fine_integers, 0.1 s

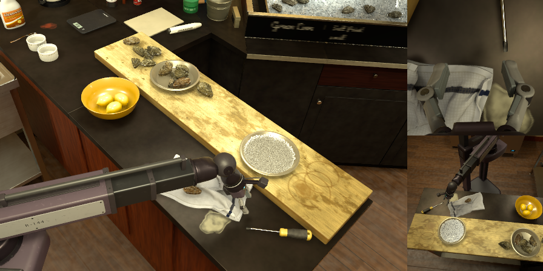R 261 -723 37, -10 -48 -87, -98 19 0, 54. Camera -454 -525 1093, 69 -3 -72, 2 -100 6
26145,-72283,3743,17239,-20906,4461,5420

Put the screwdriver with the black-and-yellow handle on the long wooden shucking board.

24087,-76703,4029,17283,-20506,4795,5419
